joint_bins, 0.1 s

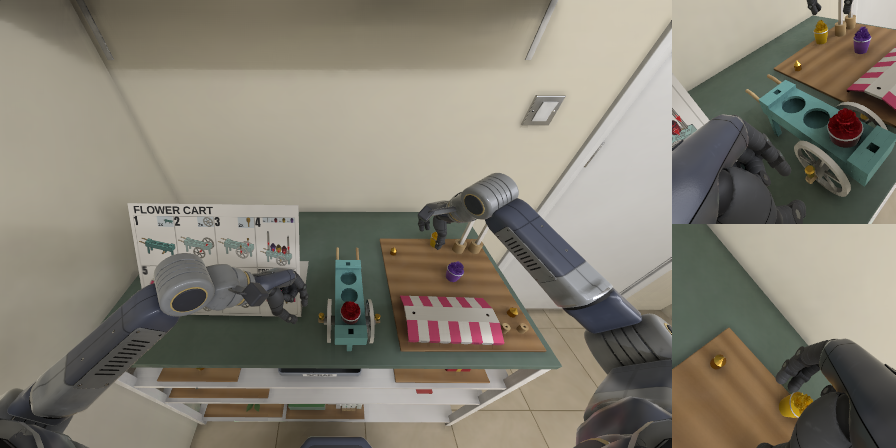R joints 51 70 -67 91 51 -78 17, 582 -263 155, 1 -10 -99, 98 19 -1, 58, tips 15 10 125, 24 83 125, 6 83 125, -10 40 66, -21 39 60. L joints 66 55 -82 126 65 -72 35, 374 81 137, -18 -36 -91, -90 43 0, 14, tips 15 -26 124, 15 -68 126, 7 -44 74, -10 -40 66, -22 -40 59. Torso joints 539. Base. Head 0 41. Camera 117 0 608, 75 0 -66, 0 -100 0

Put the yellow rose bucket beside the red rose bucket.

125 130 127 115 126 133 130 154 128 128 128 128 128 128 128 128 128 128 128 128 128 128 128 128 128 129 128 128 128 128 39 128 128 128 128 128 128 128 128 128 128 128 128 128 128 128 127 128 128 128 128 128
